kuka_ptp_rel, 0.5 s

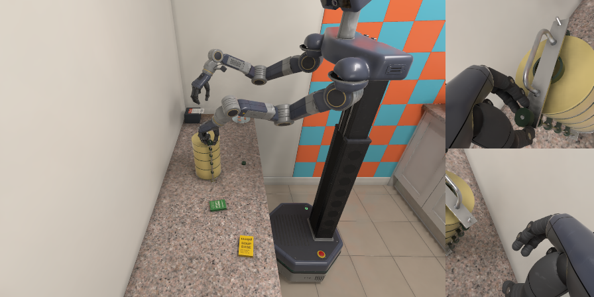R joints 29 69 -47 67 62 -81 -19, 639 -169 344, 0 0 -100, 77 64 0, 42, tips 15 19 125, 24 75 125, 6 75 125, -10 40 66, -21 39 60. L joints -45 55 63 87 -23 -84 -45, 581 103 257, 0 0 -100, -92 39 0, 25, tips 15 -26 124, 24 -67 126, 6 -66 125, -10 -40 66, -21 -39 59. Torso joints 711. Base. Camera 474 1012 872, 4 -81 -58, -100 -3 -3

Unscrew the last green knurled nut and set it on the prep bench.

R: PTP_REL {A1 0.06, A2 -0.03, A3 0.00, A4 0.15, A5 -0.01, A6 -0.05, A7 0.06}
R: GRIP(41.6)
L: PTP_REL {A1 -0.93, A2 -0.26, A3 0.12, A4 0.59, A5 -1.14, A6 0.98, A7 2.34}
L: GRIP(5.2)
L: SET_thumb({thumb_x 0.5, thumb_y -5.4, thumb_z -1.2})
L: SET_index({index_x -0.7, index_y 3.4, index_z -1.2})
L: SET_middle({middle_x 0.0, middle_y 3.2, middle_z -1.1})
